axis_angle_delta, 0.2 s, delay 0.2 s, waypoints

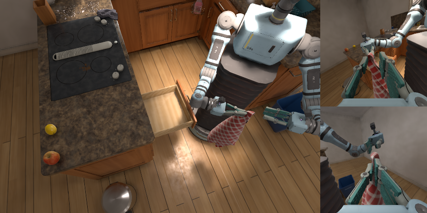R 421 42 1173, -19 98 -5, 98 19 -5, 4. L 400 147 1213, 3 -98 -18, -98 1 -22, 30. Camera 923 -159 1970, -39 -20 -90, -45 89 0

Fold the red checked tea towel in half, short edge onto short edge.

right position: 0.0 0.0 0.0; rotation: -0.20 0.26 -0.94 0.3; gripper: 0.6
left position: -0.1 0.0 0.1; rotation: -0.14 0.96 0.24 3.0
